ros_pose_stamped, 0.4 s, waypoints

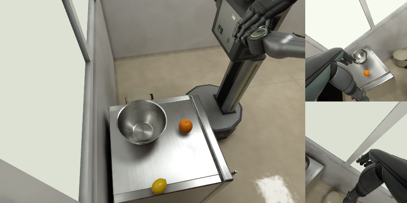R 706 75 623, 0 0 -100, 100 0 0, 114, tips 18 -13 147, 25 124 148, 5 125 149, -15 125 145, -33 123 122. L 296 419 530, 0 0 -100, -100 0 0, 114, tips 18 13 147, 25 -124 148, 5 -124 149, -15 -125 145, -33 -123 122. Camera 779 982 946, -10 -59 -80, -98 18 -1
right_pose: {position: {x: 0.7059, y: 0.0751, z: 0.6233}, orientation: {x: 0.707, y: 0.707, z: 0.000, w: 0.001}}
right_gripper: {position: 0.1142}
right_thumb: {thumb_x: 0.0177, thumb_y: -0.0126, thumb_z: 0.1470}
right_index: {index_x: 0.0251, index_y: 0.1241, index_z: 0.1484}
right_middle: {middle_x: 0.0047, middle_y: 0.1246, middle_z: 0.1491}
right_ring: {ring_x: -0.0149, ring_y: 0.1251, ring_z: 0.1447}
right_little: {little_x: -0.0334, little_y: 0.1230, little_z: 0.1224}
left_pose: {position: {x: 0.2961, y: 0.4185, z: 0.5304}, orientation: {x: 0.708, y: -0.706, z: 0.001, w: 0.001}}
left_gripper: {position: 0.1142}
left_thumb: {thumb_x: 0.0179, thumb_y: 0.0126, thumb_z: 0.1470}
left_index: {index_x: 0.0251, index_y: -0.1241, index_z: 0.1484}
left_middle: {middle_x: 0.0047, middle_y: -0.1245, middle_z: 0.1491}
left_ring: {ring_x: -0.0149, ring_y: -0.1251, ring_z: 0.1447}
left_little: {little_x: -0.0334, little_y: -0.1230, little_z: 0.1224}

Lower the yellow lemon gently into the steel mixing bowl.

right_pose: {position: {x: 0.7063, y: 0.0750, z: 0.6260}, orientation: {x: 0.707, y: 0.707, z: -0.001, w: 0.000}}
left_pose: {position: {x: 0.3544, y: 0.4379, z: 0.5305}, orientation: {x: 0.805, y: -0.574, z: 0.070, w: 0.131}}
